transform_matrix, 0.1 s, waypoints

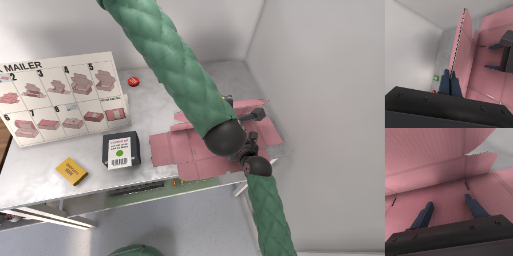R 788 -13 17, 57 64 -50, 75 -67 0, 75. L 717 44 245, 75 36 -55, -39 -43 -81, 2. Base. Camera 348 -74 689, 47 28 -84, 58 -81 6
right matrix: 0.336 0.747 0.574 0.788 0.377 -0.665 0.644 -0.013 0.863 0.000 -0.505 0.017; gripper: 0.075
left matrix: 0.526 -0.394 0.754 0.717 -0.830 -0.429 0.356 0.044 0.183 -0.813 -0.553 0.245; gripper: 0.002
base: 0.000 0.000 0.000

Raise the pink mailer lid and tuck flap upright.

right matrix: 0.358 0.743 0.565 0.787 0.396 -0.669 0.629 -0.012 0.846 -0.001 -0.534 0.004
left matrix: 0.539 -0.448 0.713 0.745 -0.818 -0.481 0.317 0.071 0.201 -0.754 -0.625 0.255; gripper: 0.000
base: 0.000 0.000 0.001
